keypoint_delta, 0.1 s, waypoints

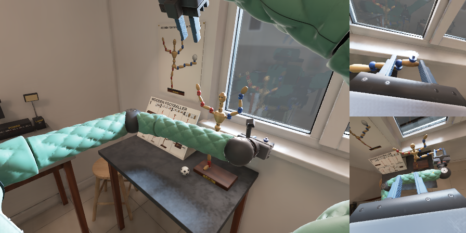R 42 -17 529, 29 77 57, 78 15 -60, 32. L 353 355 590, 71 23 66, 68 1 -74, 58. Camera 630, 1 39 92, 100 -2 0

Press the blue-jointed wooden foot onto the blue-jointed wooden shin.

R499500501501500499501499499 L499501502494499506508500491
